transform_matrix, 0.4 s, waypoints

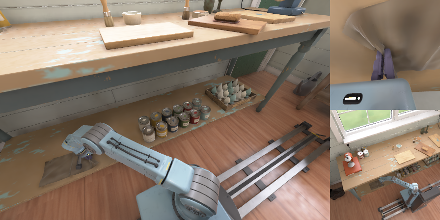R 558 447 215, 0 -1 -100, 0 100 -1, 4. Base. Camera 14 149 1015, 64 -31 -70, -43 -90 0
matrix: -1.000 0.001 0.003 0.558 0.001 1.000 -0.009 0.447 -0.003 -0.009 -1.000 0.215; gripper: 0.004
base: 0.000 0.000 0.000

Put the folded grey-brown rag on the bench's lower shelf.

matrix: -0.983 0.020 0.184 0.565 0.004 0.996 -0.084 0.449 -0.185 -0.082 -0.979 0.245; gripper: 0.000
